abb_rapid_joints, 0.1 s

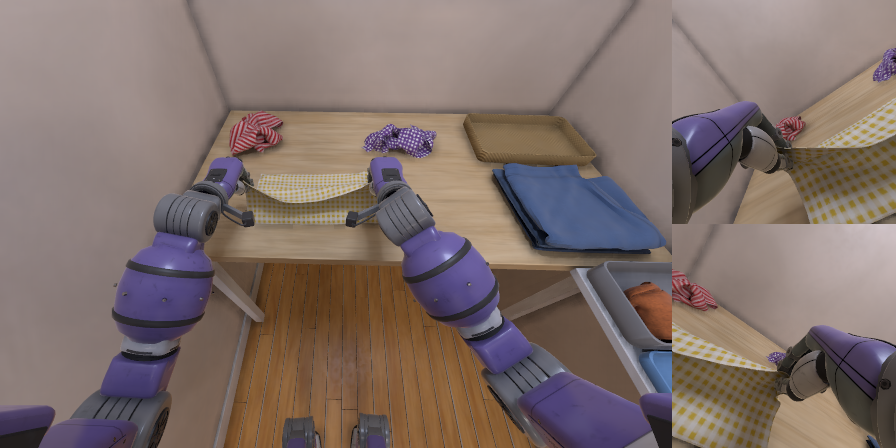R joints 39 17 -31 113 -17 -61 40, 571 -92 900, 50 0 -87, 87 0 50, 0, tips 17 43 123, 23 54 125, 6 52 124, -10 43 56. L joints 29 17 -5 115 4 -52 15, 571 217 899, 50 0 -87, -87 -1 -50, 0, tips 14 -41 125, 24 -50 126, 5 -49 126, -10 -44 55. Torso joints 444. Base. Head 0 54. Camera 161 0 1317, 58 0 -82, 0 -100 0
T_ROB_R: MoveAbsJ [38.6,16.8,-30.9,113.4,-17.4,-60.9,40.3], vmax, fine, tool0;
T_ROB_R: g_MoveTo 0.0;
T_ROB_R: Set_thumb [16.6,43.3,123.0];
T_ROB_R: Set_index [23.3,53.7,124.7];
T_ROB_R: Set_middle [6.3,52.1,123.7];
T_ROB_R: Set_ring [-9.8,42.7,56.0];
T_ROB_L: MoveAbsJ [29.1,16.7,-4.8,115.2,3.9,-51.7,14.8], vmax, fine, tool0;
T_ROB_L: g_MoveTo 0.0;
T_ROB_L: Set_thumb [14.1,-40.5,125.3];
T_ROB_L: Set_index [23.9,-50.4,125.8];
T_ROB_L: Set_middle [5.4,-49.4,126.3];
T_ROB_L: Set_ring [-9.9,-43.6,55.3];
Set_torso [443.8];
Set_base [0.0,0.0,0.0];
Set_head [0.0,54.5];

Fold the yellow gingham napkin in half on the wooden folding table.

T_ROB_R: MoveAbsJ [38.7,16.8,-30.9,113.2,-17.3,-60.9,40.3], vmax, fine, tool0;
T_ROB_R: Set_thumb [17.5,58.2,116.6];
T_ROB_R: Set_index [21.6,45.9,121.4];
T_ROB_R: Set_middle [5.4,46.5,120.8];
T_ROB_R: Set_ring [-9.8,42.3,56.2];
T_ROB_L: MoveAbsJ [29.2,16.7,-4.8,115.0,3.9,-51.6,14.8], vmax, fine, tool0;
T_ROB_L: Set_thumb [17.2,-63.8,116.0];
T_ROB_L: Set_index [20.1,-37.6,120.8];
T_ROB_L: Set_middle [5.2,-38.5,120.1];
T_ROB_L: Set_ring [-9.9,-43.0,55.6];
Set_base [-0.1,0.0,0.0];
